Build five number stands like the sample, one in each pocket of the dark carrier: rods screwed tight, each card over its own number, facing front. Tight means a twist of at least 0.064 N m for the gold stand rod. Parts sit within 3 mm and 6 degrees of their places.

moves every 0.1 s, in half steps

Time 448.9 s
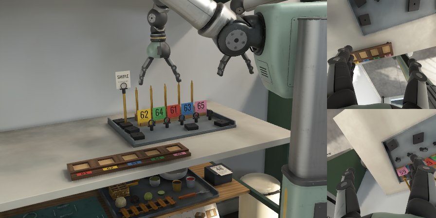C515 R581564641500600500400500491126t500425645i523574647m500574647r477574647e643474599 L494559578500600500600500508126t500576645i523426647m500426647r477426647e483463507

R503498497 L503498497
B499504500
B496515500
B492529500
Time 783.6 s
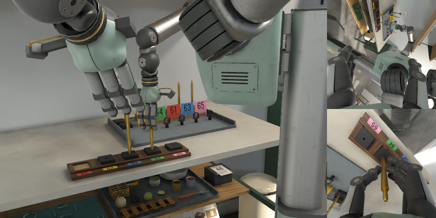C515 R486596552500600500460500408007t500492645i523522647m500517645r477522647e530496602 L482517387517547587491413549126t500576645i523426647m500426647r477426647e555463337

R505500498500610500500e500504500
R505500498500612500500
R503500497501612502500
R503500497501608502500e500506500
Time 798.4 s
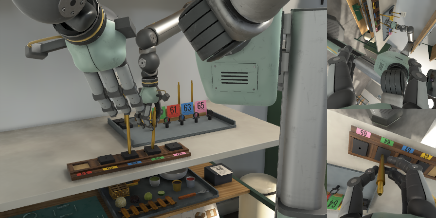C515 R486596551500600501432501427007t500484645i523522647m500509642r477522647e530497602 L482517387517547587491413549126t500576645i523426647m500426647r477426647e555463337

Rm500511504
Rm500511503
Rm500511503
Rm500510502
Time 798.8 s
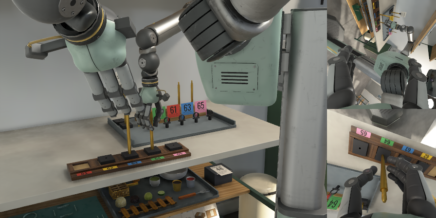C515 R486596551500600501432501427023t500481645i523522647m500522646r477522647e530497602 L482517387517547587491413549126t500576645i523426647m500426647r477426647e555463337

Rm500505500
Rm500500499
Rm500497499
Rm500497500
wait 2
Rt500510500m500494500
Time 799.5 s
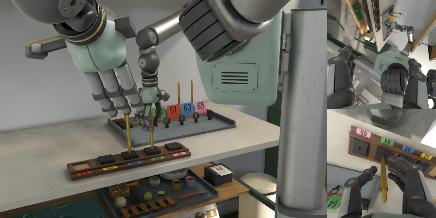C515 R486596551500600501432501427025t500481645i523522647m500523647r477522647e530497602 L482517387517547587491413549126t500576645i523426647m500426647r477426647e555463337

Rm500489497
Rm500489497
Rm500489496
Rm500490496
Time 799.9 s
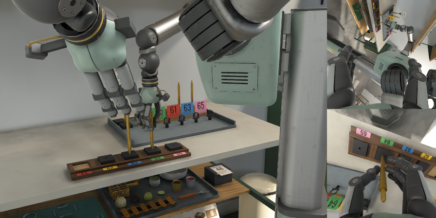C515 R486596551500600501432501427009t500489646i523522647m500515645r477522647e530497602 L482517387517547587491413549126t500576645i523426647m500426647r477426647e555463337

Rt500503499m500490496
Rt500505498
Rt500507497
Rt500508496
Rt500509495
Rt500510495
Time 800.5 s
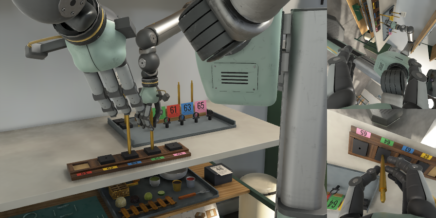C515 R486596551500600501432501427007t500490645i523522647m500515645r477522647e530497602 L482517387517547587491413549126t500576645i523426647m500426647r477426647e555463337

hold
R503496501499502503500
R503496501499512503500
R502496499500524500500
